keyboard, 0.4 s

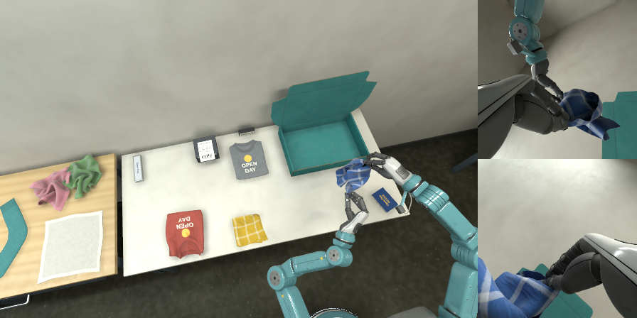R 418 924 412, -50 64 58, -42 -77 49, 0, tips 14 39 125, 22 49 125, 4 50 126. L 360 995 309, -14 9 99, -75 64 -16, 0, tips 12 -39 125, 21 -46 124, 4 -50 125. Base. Camera 1344, -5 90 42, 100 5 0

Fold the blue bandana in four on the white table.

R> d11 f27 w5 q1 L> a11 r12 w3 k10 e6 l7
